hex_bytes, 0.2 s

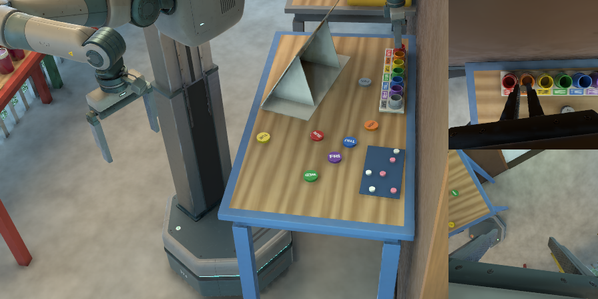R -322 897 1041, 0 100 0, -74 0 -68, 128. L 515 1269 1907, 11 99 -2, -12 0 -99, 16. Base. Camera 1356, -8 67 74, 99 11 0

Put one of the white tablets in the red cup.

80080080080080080000083B6FE841800800800FFA800800800
